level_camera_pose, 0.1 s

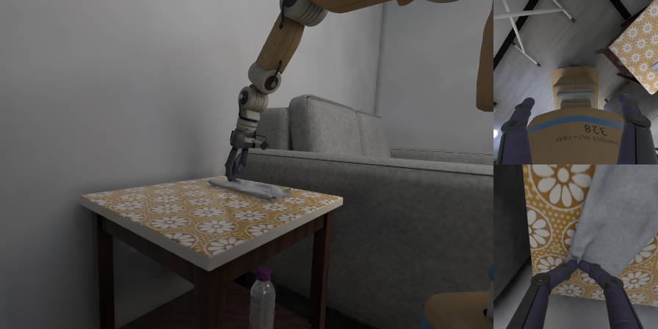R -38 129 806, -22 97 13, -50 0 -86, 0, tips 0 -5 147, 0 11 148. L 92 -268 116, 0 100 0, -9 0 100, 126, tips 0 75 146, 0 -74 147. Camera 650, 0 11 99, 100 -3 0
R491532451478597513450500414000t500500500i500500500 L523433279500600500491500600126t500500500i500500500

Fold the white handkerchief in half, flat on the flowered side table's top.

R490531451t500508496i500489495
